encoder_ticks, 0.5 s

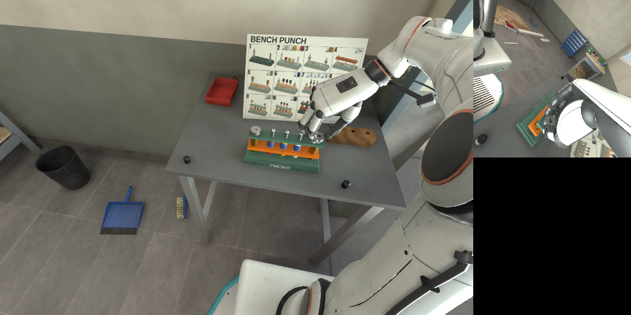R joints 13 9 97 -2 111 -163, 512 15 136, 10 2 -99, -31 95 -1, 22, tips 21 44 177, 33 85 178, 9 88 177, -15 61 79, -31 59 72. Torso joints 376. Base. Camera 16 171 597, 62 12 -78, 19 -98 0
2194,2147,3147,2022,3305,195,22,21,44,177,33,85,178,9,88,177,-15,61,79,-31,59,72,376,0,0,2048

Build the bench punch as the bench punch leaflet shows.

2194,2148,3154,2027,3297,195,7,21,56,173,33,81,176,9,81,175,-14,61,80,-31,59,72,376,0,0,2048
